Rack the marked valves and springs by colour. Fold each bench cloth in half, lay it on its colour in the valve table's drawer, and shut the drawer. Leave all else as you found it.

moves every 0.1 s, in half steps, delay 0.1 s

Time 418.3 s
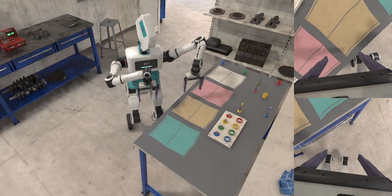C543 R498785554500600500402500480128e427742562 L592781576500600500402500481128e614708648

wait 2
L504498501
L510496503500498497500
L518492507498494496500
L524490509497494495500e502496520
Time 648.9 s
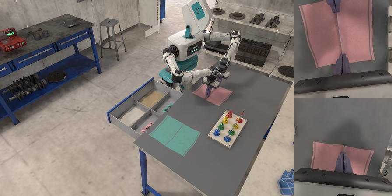C543 R628797576501600500426500568002e555728556 L658797608500600500427500568002e695707669

R500452497 L501454498
R498450499 L500452500e495472506
R497450500 L500452500
R496450499 L500452500
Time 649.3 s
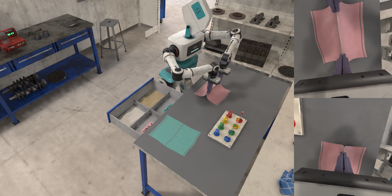C543 R628788576501600500426500568002e555724556 L658788607500600500427500569002e695703670

R498452499 L500450503
R502450501 L501446506501498498500
R502448504499498502500 L501444508
R503446505499496502500 L502446510501496498500e494470516
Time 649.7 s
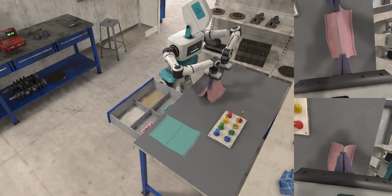C543 R628776576501600500426500568002e555719557 L658776608500600500427500568002e695698673

R505448507502494501500 L501450511500494500500e494472516
R506456505500494500500 L500456513502492501500e497478516
R506464505500494500500 L497464513502494501500
R506474505 L498476509501496498500
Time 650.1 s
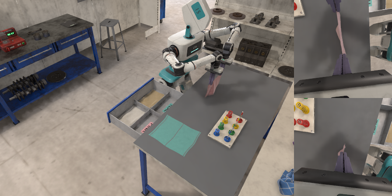C543 R629765577500600500423500564002e558714558 L657765611500600500423500564002e694691677

R505482504500496500500 L501484506501496498500
R503492500 L500490503
R501498498
hold
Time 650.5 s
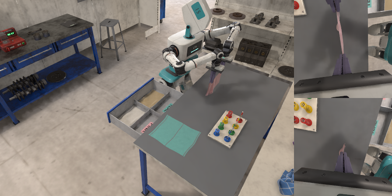C543 R630762578500600501422500563002e559712558 L658762612500600500422500563002e693690678

L500502500
hold
hold
hold
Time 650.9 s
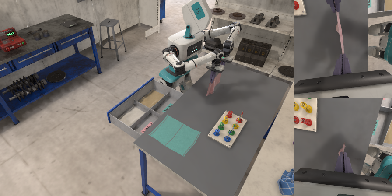C543 R630762578500600501422500563002e559712558 L658762612500600500422500563002e693690678

L499502502
hold
hold
hold
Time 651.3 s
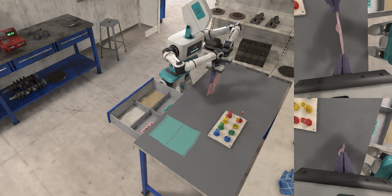C543 R630762578500600501422500563002e559712558 L657763612500600500422500563002e693690678

B499500500
B496500499
B489500498
B480500496
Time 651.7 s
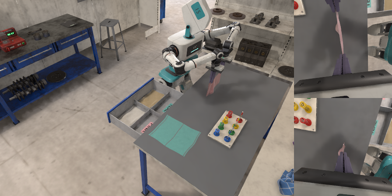C543 R628763579500600501422500563002e557712560 L656763613500600500423500563002e692690679

R497498503 B472500494
B464500493
B457500492
B451501490
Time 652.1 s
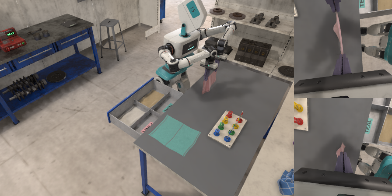C543 R616762590500600501423500564002e545712572 L645763623500600500424500565002e682690688

B446501489
B441501488
B437500488
B434501487
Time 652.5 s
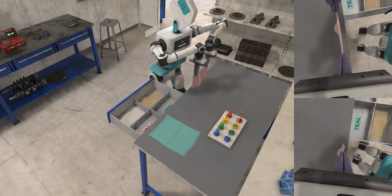C543 R599762606500600501426500567002e530712587 L628763638500600500426500567002e670690700

B432501486
B431501486
B431501486
B432501486
